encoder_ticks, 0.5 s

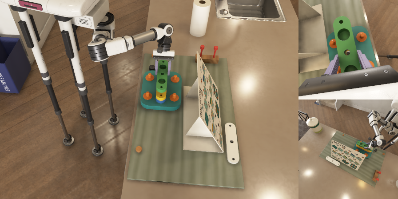R joints 73 113 -78 124 -88 105 -54, 640 -145 144, 13 -49 -86, -97 -25 0, 54. Torso joints 634. Base. Camera 929 -1231 1226, -21 62 -76, 95 33 1
2879,3338,1163,3460,1043,3244,1433,54,634,0,0,2048

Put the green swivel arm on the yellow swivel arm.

2876,3330,1144,3471,1029,3234,1444,44,634,0,0,2048
